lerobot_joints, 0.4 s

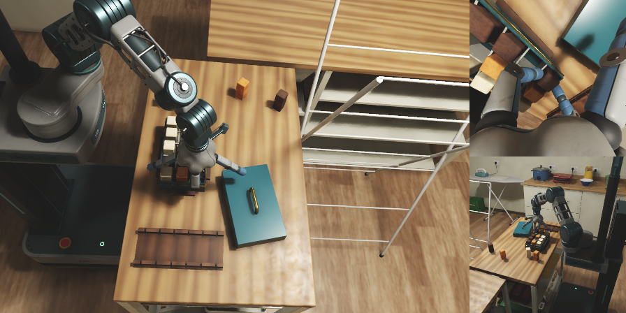R joints -65 104 36 89 0 54 52, 475 -128 80, 1 -1 -100, -2 -100 1, 30, tips 0 -25 157, 129 0 133, 0 24 158, -129 0 133. Torso joints 595. Base. Camera 492 -594 1011, 9 49 -87, 100 0 10
{"j1.pos": -65.3, "j2.pos": 104.2, "j3.pos": 36.3, "j4.pos": 88.8, "j5.pos": 0.1, "j6.pos": 53.8, "j7.pos": 52.0, "grip.pos": 19, "thumb_x.pos": 0.0, "thumb_y.pos": -24.7, "thumb_z.pos": 157.3, "index_x.pos": 128.9, "index_y.pos": 0.0, "index_z.pos": 133.2, "middle_x.pos": 0.0, "middle_y.pos": 24.4, "middle_z.pos": 157.5, "ring_x.pos": -128.6, "ring_y.pos": 0.0, "ring_z.pos": 133.5, "t1.pos": 594.6, "forward.pos": 0.0, "left.pos": 0.0, "turn_left.pos": 0.0}

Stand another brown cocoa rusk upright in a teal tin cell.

{"j1.pos": -64.8, "j2.pos": 103.7, "j3.pos": 34.3, "j4.pos": 88.6, "j5.pos": 0.1, "j6.pos": 56.0, "j7.pos": 51.9, "grip.pos": 28, "thumb_x.pos": 0.0, "thumb_y.pos": -34.5, "thumb_z.pos": 157.0, "index_x.pos": 127.9, "index_y.pos": 0.0, "index_z.pos": 134.2, "middle_x.pos": 0.0, "middle_y.pos": 34.0, "middle_z.pos": 157.0, "ring_x.pos": -128.5, "ring_y.pos": 0.0, "ring_z.pos": 133.7, "t1.pos": 594.7, "forward.pos": -0.1, "left.pos": 0.0, "turn_left.pos": 0.0}
